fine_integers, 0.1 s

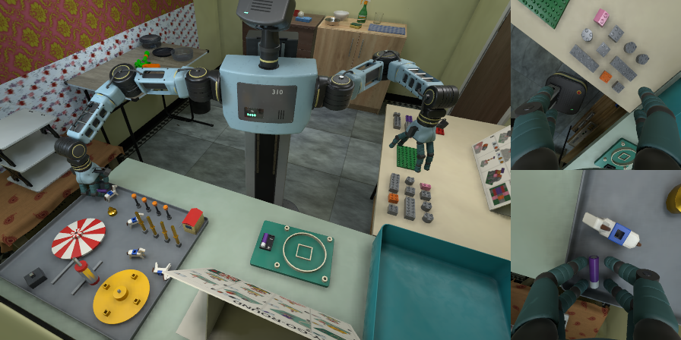R 304 -620 800, -7 0 -100, 100 4 -7, 22, tips 19 -19 131, 19 19 131, -19 19 131, -19 -19 131. L 168 504 977, 0 -1 -100, 92 39 0, 112, tips 19 66 131, 19 -66 131, -19 -66 131, -19 66 131. Base. Camera 932 52 1575, -72 -8 -69, -11 99 1
30370,-61983,80029,-21464,-22248,839,2174,1853,-1886,13128,1857,1908,13093,-1857,1887,13112,-1857,-1892,13094,16834,50440,97737,17280,26146,-56,11170,1856,6604,13107,1857,-6613,13102,-1857,-6612,13102,-1857,6609,13104,0,0,0

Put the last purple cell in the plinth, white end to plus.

30348,-62002,79942,-21451,-22235,840,1277,1853,-1386,13128,1857,1407,13094,-1857,1385,13112,-1857,-1392,13094,16848,50421,97750,17283,26151,-63,11170,1856,6611,13104,1857,-6611,13103,-1857,-6611,13103,-1857,6615,13101,-1,-5,1
